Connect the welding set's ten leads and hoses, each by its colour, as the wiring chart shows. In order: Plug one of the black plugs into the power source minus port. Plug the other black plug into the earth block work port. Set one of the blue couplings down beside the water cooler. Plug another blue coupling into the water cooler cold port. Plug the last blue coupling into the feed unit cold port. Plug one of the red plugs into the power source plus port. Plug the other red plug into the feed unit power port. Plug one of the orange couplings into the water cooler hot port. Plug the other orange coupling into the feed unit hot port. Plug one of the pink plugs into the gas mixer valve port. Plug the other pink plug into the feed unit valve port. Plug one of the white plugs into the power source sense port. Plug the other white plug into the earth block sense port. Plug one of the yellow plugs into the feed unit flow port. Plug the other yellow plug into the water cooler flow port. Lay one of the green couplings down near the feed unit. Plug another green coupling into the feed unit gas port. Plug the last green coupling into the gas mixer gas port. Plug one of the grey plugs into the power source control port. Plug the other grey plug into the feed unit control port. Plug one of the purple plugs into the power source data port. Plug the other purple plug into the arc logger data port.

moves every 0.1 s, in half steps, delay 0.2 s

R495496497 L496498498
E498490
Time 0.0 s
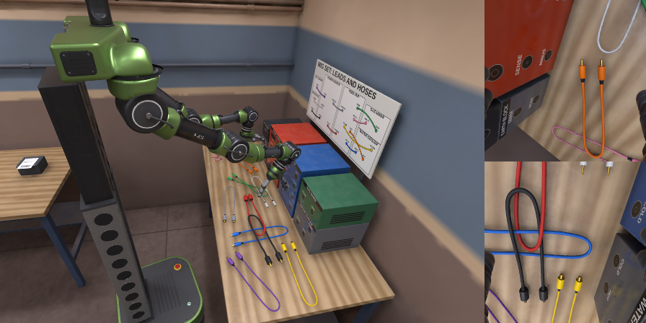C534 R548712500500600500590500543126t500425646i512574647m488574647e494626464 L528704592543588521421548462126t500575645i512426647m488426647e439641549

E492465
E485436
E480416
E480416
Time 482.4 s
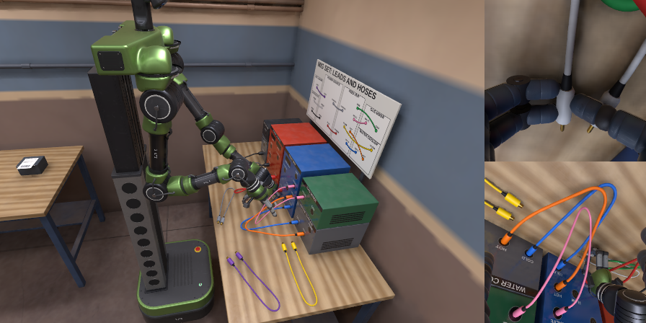C534 R527698457517595526417500555126t500425646i512574647m488574647e420671456 L552763528505599489589500545008t500513629i512487631m488488630e468655547

hold
L496490500498500500500
L494478498496502498500
L488458495492502494500
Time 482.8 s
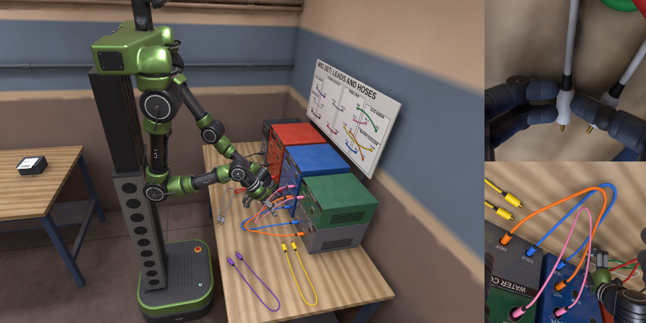C534 R527698457517595526417500555126t500425646i512574647m488574647e420671456 L552763528505599489589501545008t500513629i512487631m488488630e468655547

L483440491486504493500
L475426485477504489500
L471418482471504486500
L467418480467502484500
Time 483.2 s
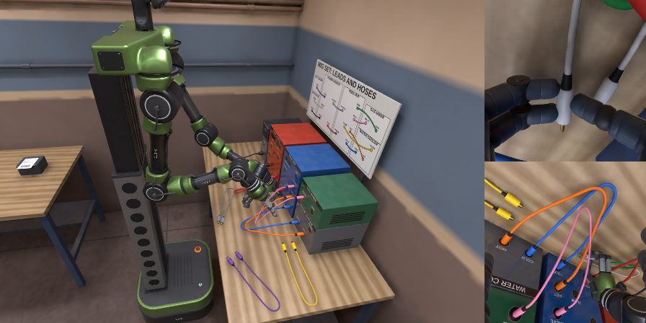C534 R527698457517595526417500555126t500425646i512574647m488574647e420671456 L551755526508598482590501544008t500513629i512487631m488488630e455663551

L467418478465500482500
L467416478465496482500
L467414480463494482500
L467410482465492482500
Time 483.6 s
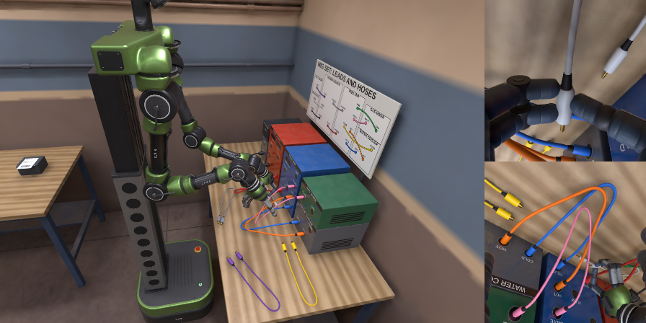C534 R527698457517595526417500555126t500425646i512574647m488574647e420671456 L546742522517592465590500544008t500513629i512487631m488488630e440669557

L467408482465490482500
L467406484467488482500
L467404486467486482500
L467402486467484482500
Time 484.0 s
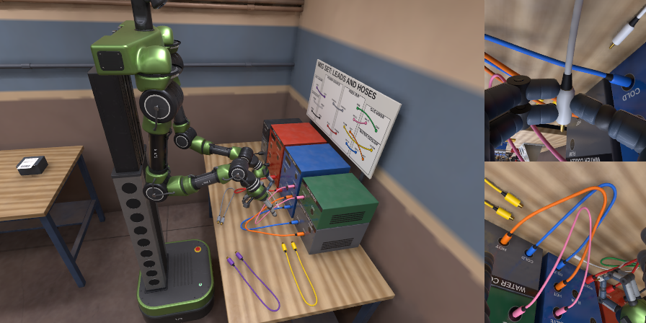C534 R527698457517595526417500555126t500425646i512574647m488574647e420671456 L541727519528582450587500549008t500513629i512487631m488488630e427672560

L469400486469482482500
L471398488471482482500
L475394487473482481500
L477392489475480481500
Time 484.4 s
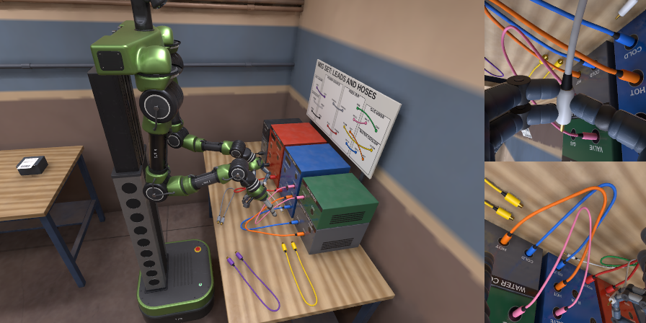C534 R527698457517595526417500555126t500425646i512574647m488574647e420671456 L537711517541569440582500557008t500513629i512487631m488488630e416673563

L481392489477480483500
L485392491479478483500
L487392491479478483500
L488390493481478483500
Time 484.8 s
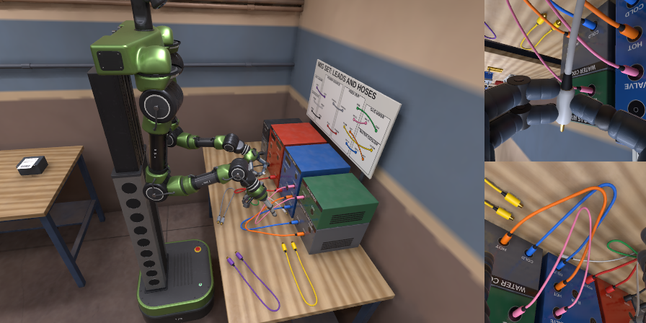C534 R527698457517595526417500555126t500425646i512574647m488574647e420671456 L534694515554556438575500566008t500513629i512487631m488488630e409673565

L488390493481478481500
L490390493483478481500i500505497
L492390494485478481500
L496390496485476483500
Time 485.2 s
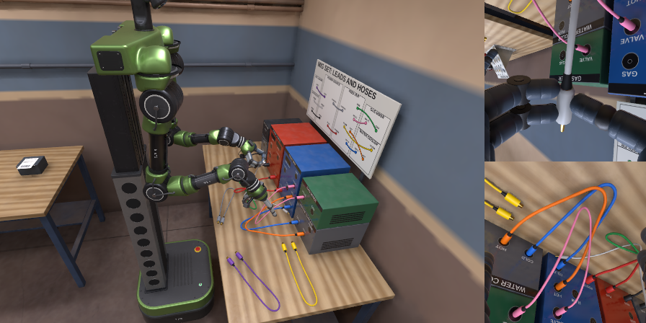C534 R527698457517595526417500555126t500425646i512574647m488574647e420671456 L533677514567544440567500574008t500513629i512487631m488488630e407672567

L498390500487476483500
L502392502489474485500
L506392504491474484500
L510390505491474486500
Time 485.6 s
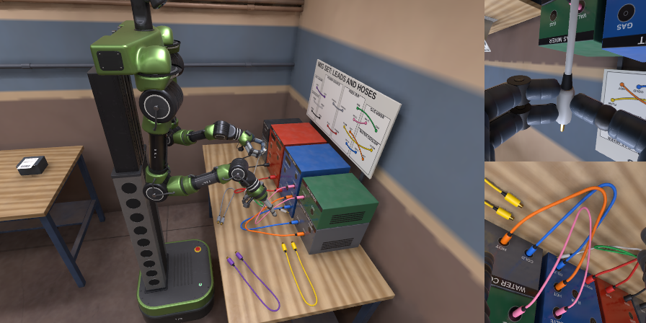C534 R527698457517595526417500555126t500425646i512574647m488574647e420671456 L533659514578533447556500583008t500513629i512488630m488488630e409673567

L512390507491474486500
L514390507491474486500
L514392505493474486500
L514392505495472486500
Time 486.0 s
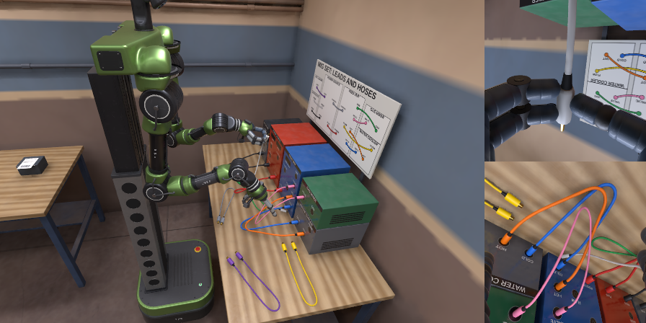C534 R527698457517595526417500555126t500425646i512574647m488574647e420671456 L536642515587525458544500590008t500513629i512488630m488488630e417673562

L514392507495472486500
L515392515495472486500
L513396525495472486500
L510404543497470488500
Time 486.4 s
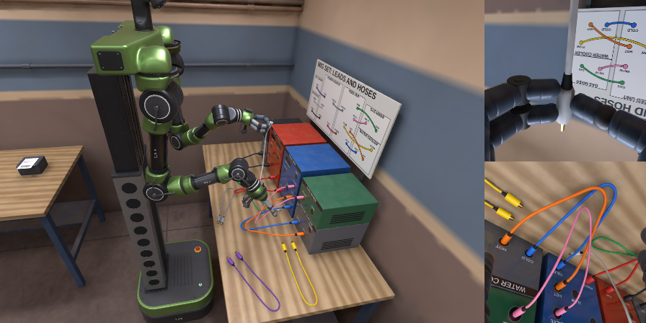C534 R527698457517595526417500555126t500425646i512574647m488574647e420671456 L539624516594517471530500596008t500513629i512488630m488488630e428671554

L507414562497470490500
L504430580498470492500
L503446594500472494500
L500460600500474496500
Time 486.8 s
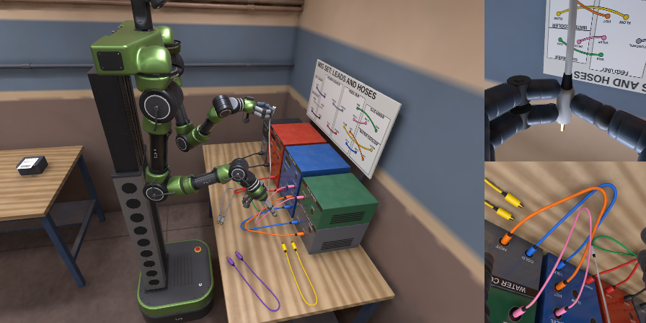C534 R527698457517595526417500555126t500425646i512574647m488574647e420671456 L541610525598511486514500599008t500513629i512488630m488488630e437669548

L498466604500476496500
L498468604500476496500
L498470604500476498500
L498470604500476498500
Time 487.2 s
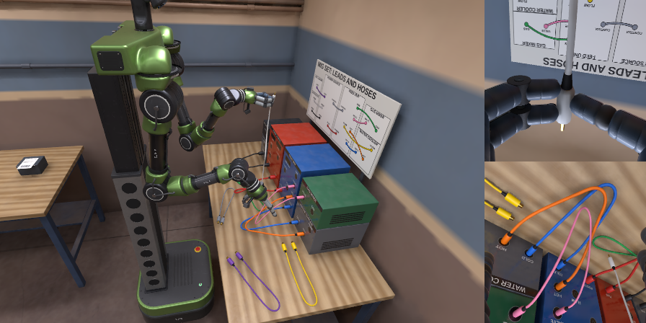C534 R527698457517595526417500555126t500425646i512574647m488574647e420671456 L541604541600509500500500600008t500513629i512488630m488488630e441668549

L498472604500476498500
L497474598500478498500
L497476586500480498500
L496480566500484498500
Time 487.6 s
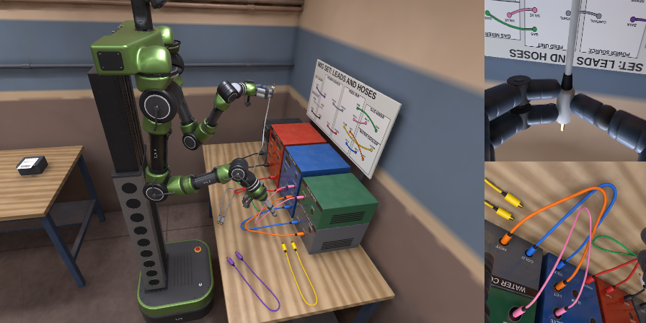C534 R527698457517595526417500555126t500425646i512574647m488574647e420671456 L542600558599508512488500599008t500513629i512488630m488488630e445667551

L497486546
L498492528
L497494514500496500500
hold
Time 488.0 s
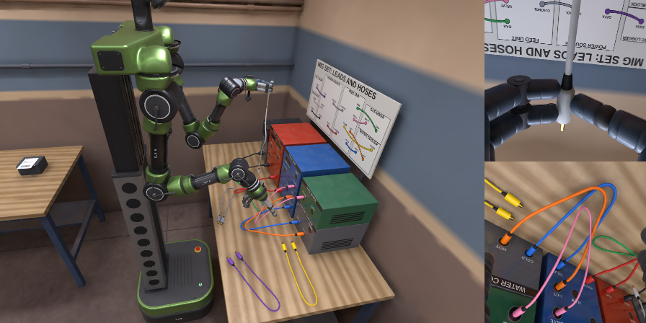C534 R527698457517595526417500555126t500425646i512574647m488574647e420671456 L542597567598508519481501598008t500512629i512488630m488488630e447667553

hold
hold
hold
hold
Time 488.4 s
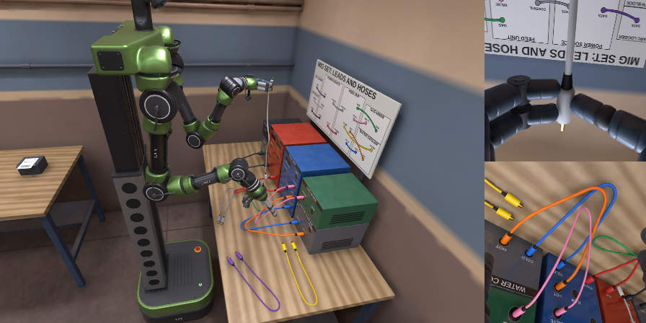C534 R527698457517595526417500555126t500425646i512574647m488574647e420671456 L541597568598508520480500598008t500512629i512488630m488488630e448666553

hold
hold
hold
hold
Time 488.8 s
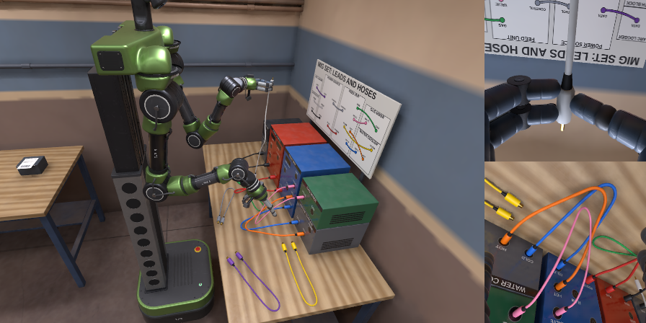C534 R527698457517595526417500555126t500425646i512574647m488574647e420671456 L541597568598508520480500598008t500512629i512488630m488488630e448666553

hold
hold
hold
hold
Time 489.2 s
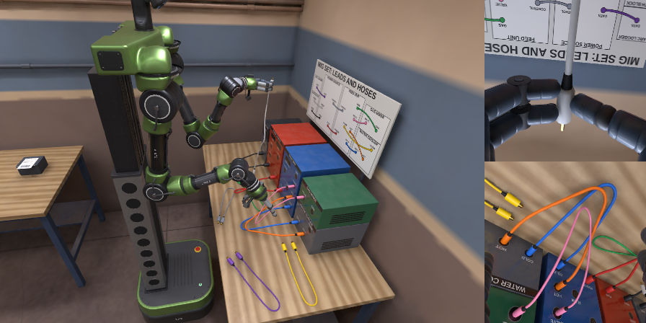C534 R527698457517595526417500555126t500425646i512574647m488574647e420671456 L541597568598508520480500598008t500512629i512488630m488488630e448666553

hold
hold
hold
hold
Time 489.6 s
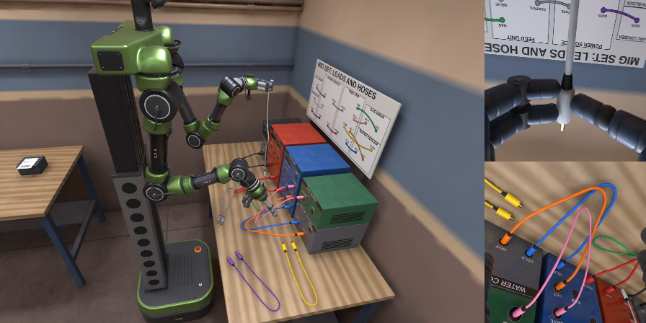C534 R527698457517595526417500555126t500425646i512574647m488574647e420671456 L541597568598508520480500598008t500512629i512488630m488488630e448666553

hold
hold
hold
hold
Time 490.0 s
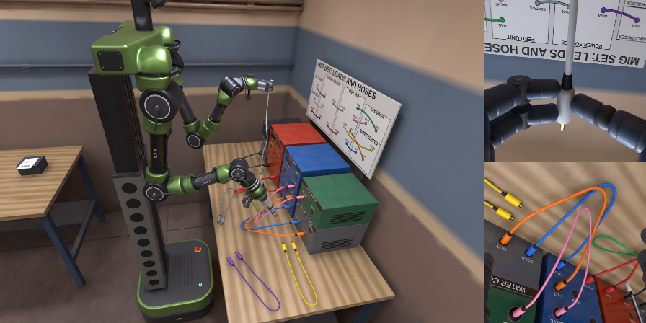C534 R527698457517595526417500555126t500425646i512574647m488574647e420671456 L541597568598508520480500598008t500512629i512488630m488488630e448666553

hold
hold
hold
hold
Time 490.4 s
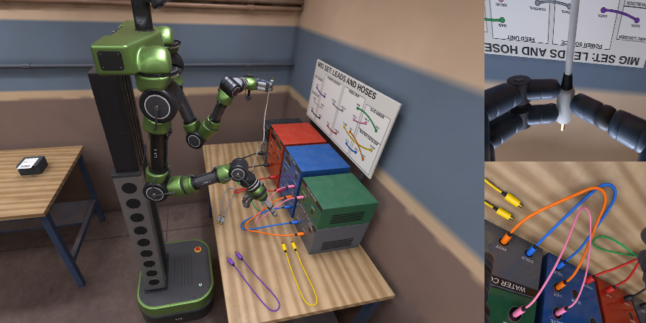C534 R527698457517595526417500555126t500425646i512574647m488574647e420671456 L541597568598508520480500598008t500512629i512488630m488488630e448666553

hold
hold
hold
hold
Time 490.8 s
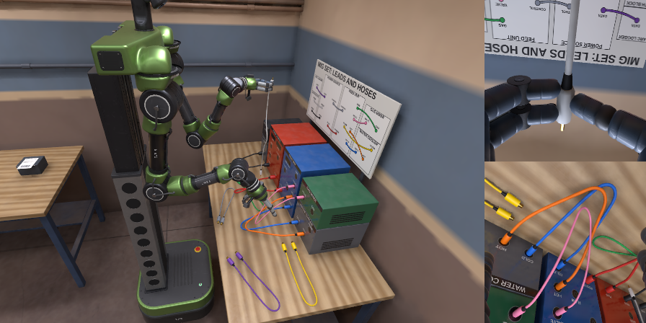C534 R527698457517595526417500555126t500425646i512574647m488574647e420671456 L541597568598508520480500598008t500512629i512488630m488488630e448666553

hold
hold
hold
hold
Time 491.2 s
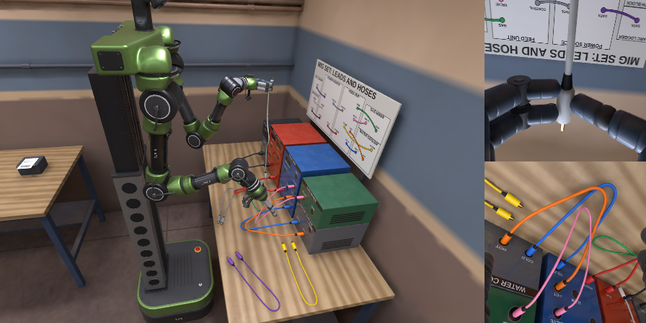C534 R527698457517595526417500555126t500425646i512574647m488574647e420671456 L541597568598508520480500598008t500512629i512488630m488488630e448666553

hold
hold
hold
hold
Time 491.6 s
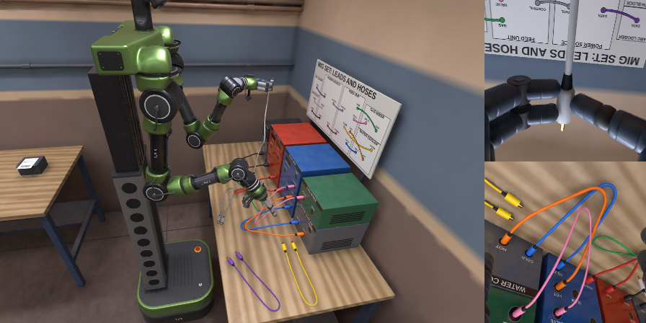C534 R527698457517595526417500555126t500425646i512574647m488574647e420671456 L541597568598508520480500598008t500512629i512488630m488488630e448666553

hold
hold
hold
hold
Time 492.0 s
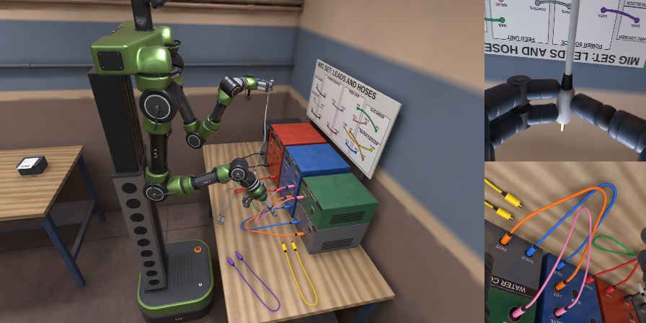C534 R527698457517595526417500555126t500425646i512574647m488574647e420671456 L541597568598508520480500598008t500512629i512488630m488488630e448666553

hold
hold
hold
hold
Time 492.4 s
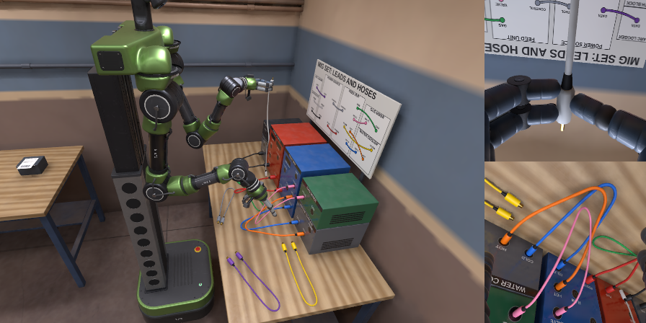C534 R527698457517595526417500555126t500425646i512574647m488574647e420671456 L541597568598508520480500598008t500512629i512488630m488488630e448666553

hold
hold
hold
Lt500497499m500504498
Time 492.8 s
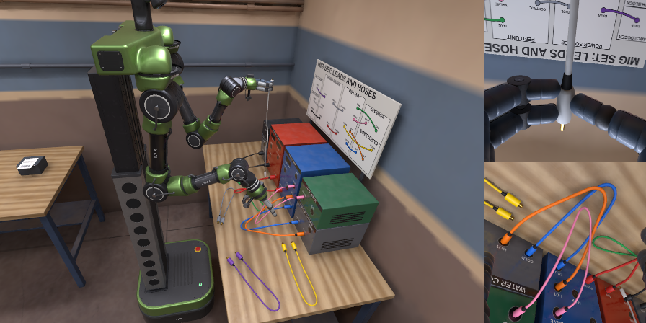C534 R527698457517595526417500555126t500425646i512574647m488574647e420671456 L541597568598508520480500598008t500512629i512488630m488488630e448666553

hold
L500496500
L502494502i500504498m500502499
L502494502t500497499
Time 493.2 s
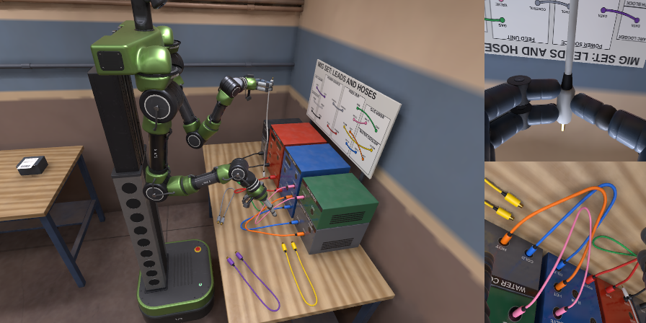C534 R527698457517595526417500555126t500425646i512574647m488574647e420671456 L542597568598508520480500598008t500513629i512488630m488488630e448666553

hold
hold
Li500503498
hold
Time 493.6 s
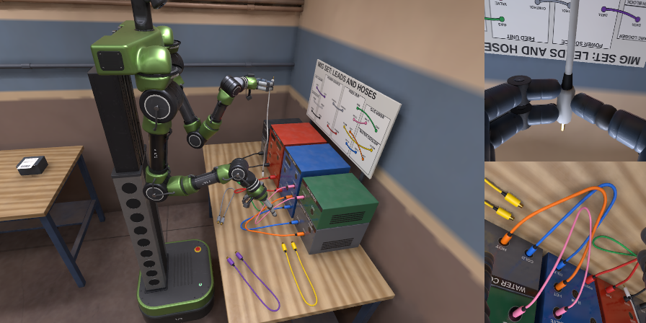C534 R527698457517595526417500555126t500425646i512574647m488574647e420671456 L542596568598508520480500598008t500513629i512488630m488488630e449666553

hold
hold
B500506500
B500518500
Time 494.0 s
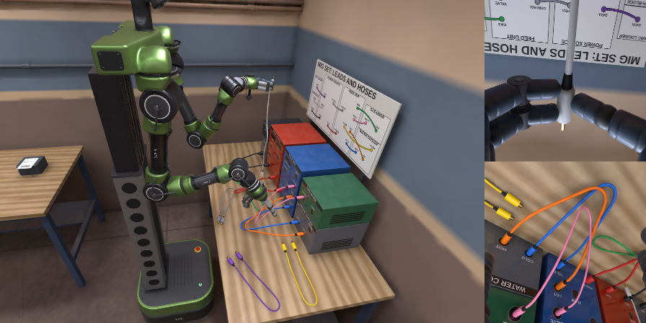C534 R527698457517595526417500555126t500425646i512574647m488574647e420671456 L542596568598508520480500598008t500513629i512488630m488488630e449666553

B500530500
B500541501
B499550502
B499557501
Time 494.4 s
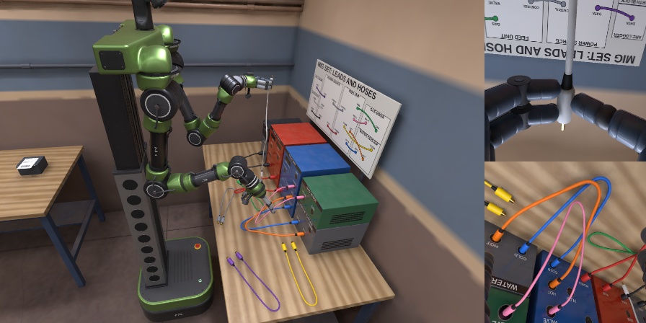C534 R525698468517595526417500555126t500425646i512574647m488574647e418671467 L540596578598508520480500598008t500513629i512488630m488488630e446666565

B500561501
B500562501
B499561501
B499557501
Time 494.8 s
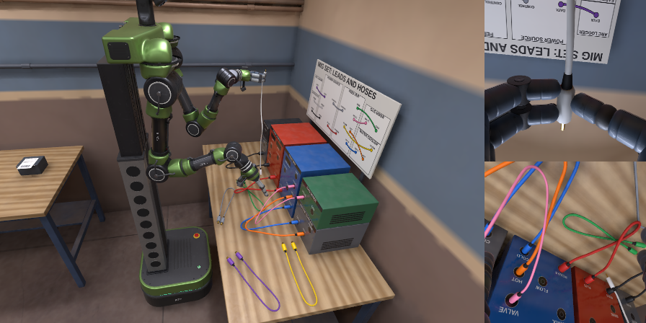C534 R519698496517595526416500555126t500425646i512574647m488574647e413671493 L534596607598508520480501598008t500513629i512488630m488488630e441666590

B500551501
B500542501
B500532501
L500498490502500500500 B500520500
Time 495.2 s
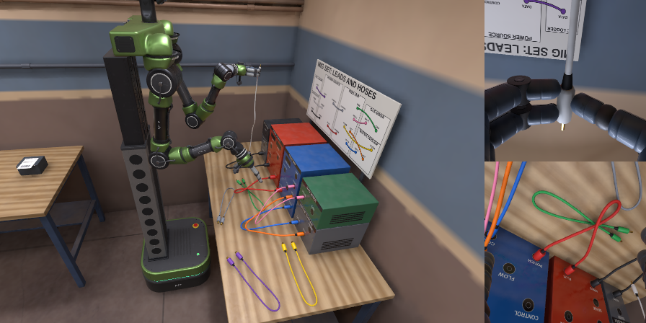C534 R515698519517595525416501555126t500425646i512574647m488574647e408671515 L529596630598508520479501598008t500513629i512488630m488488630e436666613

B500508500
hold
hold
hold
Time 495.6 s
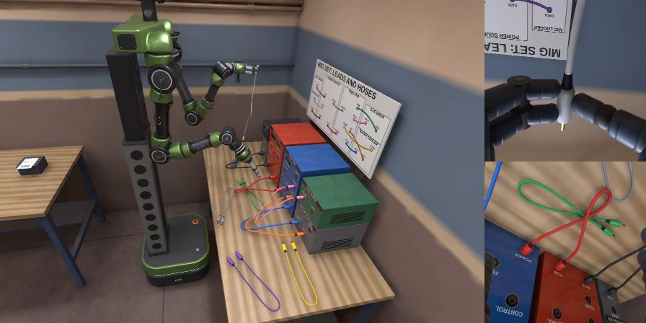C534 R514698523517595526416500555126t500425646i512574647m488574647e407671521 L528596634598508521479500598008t500513629i512488630m488488630e435666618

hold
hold
hold
Lt500496497i500502499
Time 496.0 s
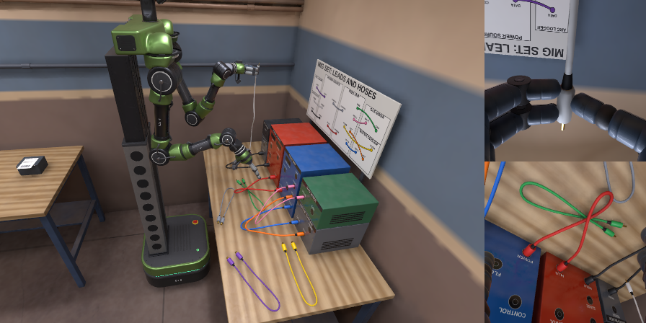C534 R514698523517595526416500555126t500425646i512574647m488574647e407671520 L528596634598508521479500598008t500513629i512488630m488488630e435666618

hold
hold
hold
hold
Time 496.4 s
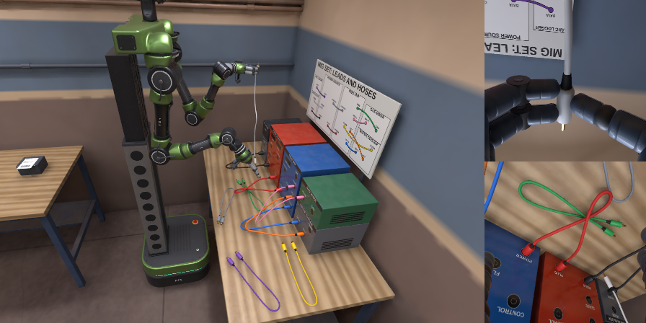C534 R514698523517595526416500555126t500425646i512574647m488574647e407671520 L528596634598508521479500598008t500512628i512487630m488488630e435666618

hold
hold
hold
hold
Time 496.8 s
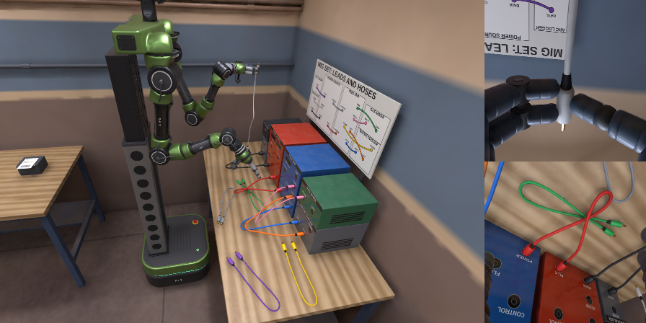C534 R514698523517595526416500555126t500425646i512574647m488574647e407671520 L528596634598508521479500598008t500512628i512487630m488488630e435666618

hold
hold
hold
hold
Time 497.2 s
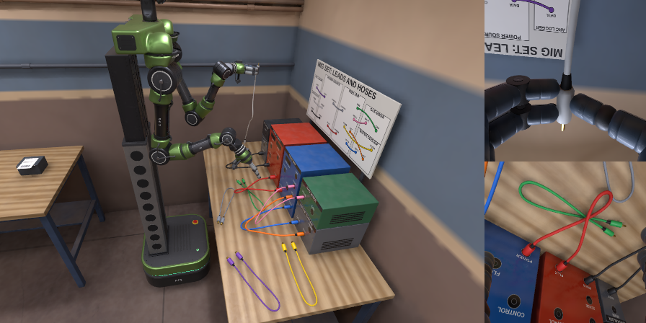C534 R514698523517595526416500555126t500425646i512574647m488574647e407671520 L528596634598508521479500598008t500512628i512487630m488488630e435666618

hold
hold
hold
hold
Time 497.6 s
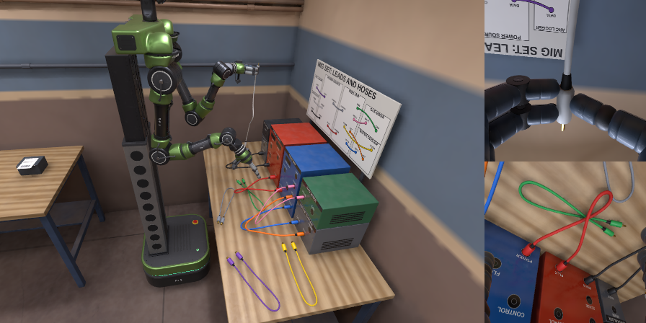C534 R514698523517595526416500555126t500425646i512574647m488574647e407671520 L528596634598508521479500598008t500512628i512487630m488488630e435666618

hold
hold
hold
hold
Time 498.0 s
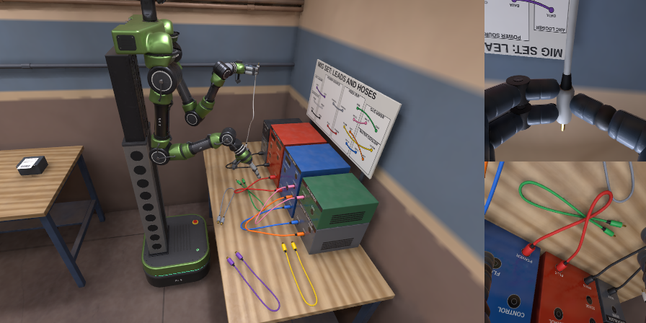C534 R514698523517595526416500555126t500425646i512574647m488574647e407671520 L528596634598508521479500598008t500512628i512487630m488488630e435666618

hold
hold
hold
hold
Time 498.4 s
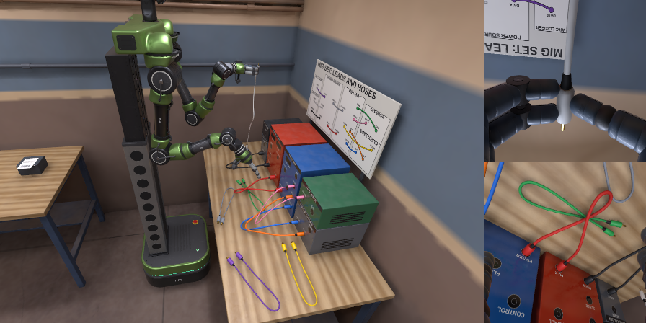C534 R514698523517595526416500555126t500425646i512574647m488574647e407671520 L528596634598508521479500598008t500512628i512487630m488488630e435666618

Lt500497499i500504499
hold
hold
hold
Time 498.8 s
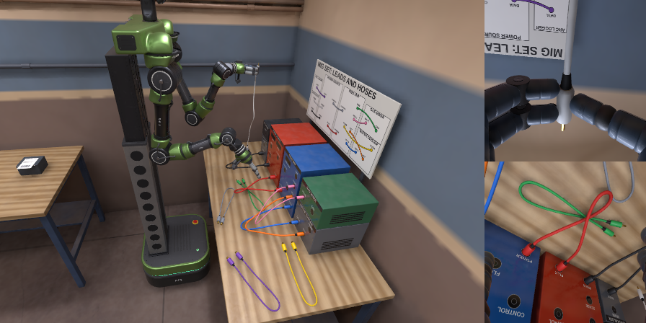C534 R514698523517595526416500555126t500425646i512574647m488574647e407671520 L528596634598508521479500598008t500513629i512487631m488488630e435666618

hold
hold
hold
hold
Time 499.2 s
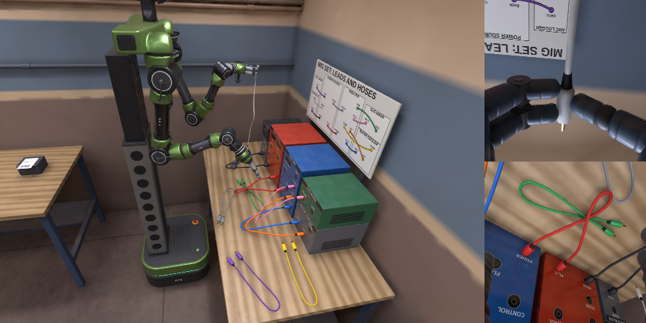C534 R514698523517595526416500555126t500425646i512574647m488574647e407671520 L528596634598508521479500598008t500513629i512488631m488488630e435666618

hold
hold
hold
hold
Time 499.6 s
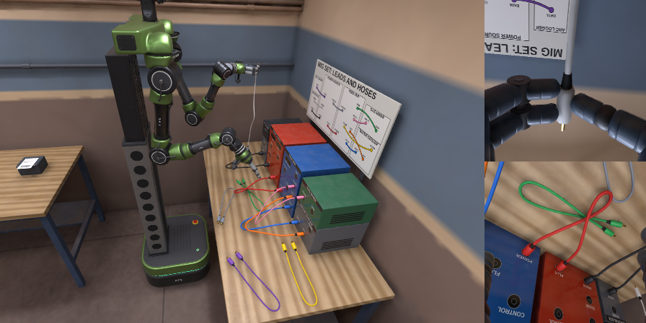C534 R514698523517595526416500555126t500425646i512574647m488574647e407671520 L528596634598508521479500598008t500513629i512488631m488488630e435666618

hold
hold
hold
hold
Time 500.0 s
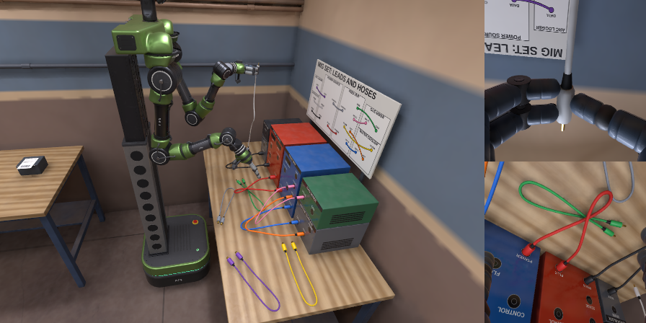C534 R514698523517595526416500555126t500425646i512574647m488574647e407671520 L528596634598508521479500598008t500513629i512488631m488488630e435666618

hold
hold
hold
hold
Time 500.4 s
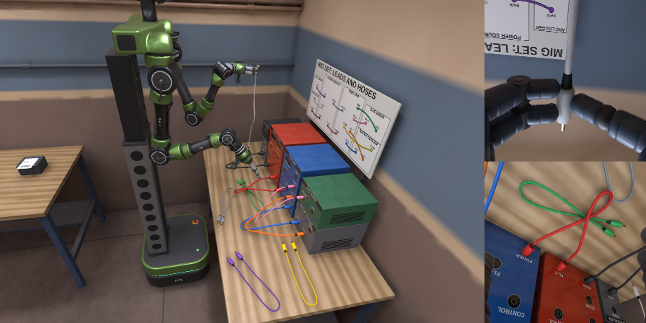C534 R514698523517595526416500555126t500425646i512574647m488574647e407671520 L528596634598508521479500598008t500513629i512488631m488488630e435666618

hold
hold
hold
L498498510500502500500
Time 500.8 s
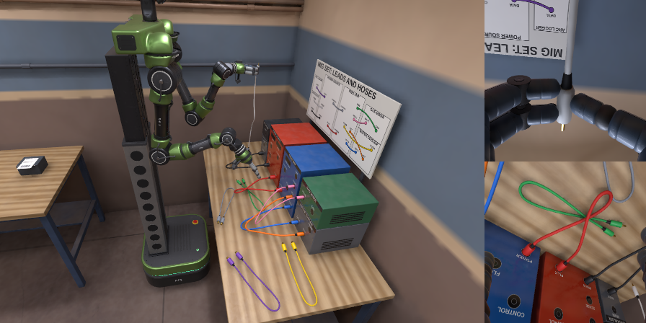C534 R514698523517595526416500555126t500425646i512574647m488574647e407671520 L528596634598508521479500598008t500513629i512488631m488488630e435666618

L499498522500506500500
L500498544500512500500
L501500566500520502500
L502500588500526502500
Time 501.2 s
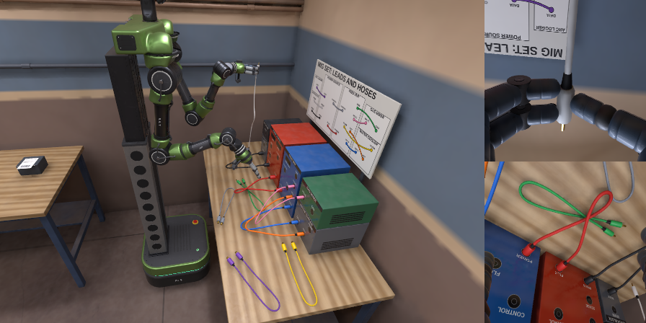C534 R514698523517595526416500555126t500425646i512574647m488574647e407671520 L529596636598508518482500598008t500513629i512488631m488488630e435666620

L499502602500530502500
L491504611500532500500
L485508613500532500500
L475512609500532502500
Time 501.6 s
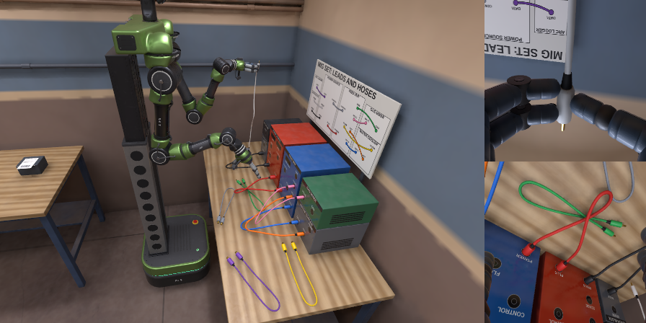C534 R514698523517595526416500555126t500425646i512574647m488574647e407671520 L530597651600509503497500600008t500513629i512488631m488488630e433667630

L469520604500530502500
L462536594500528504500
L458552582500524504500
L457570560500518504500
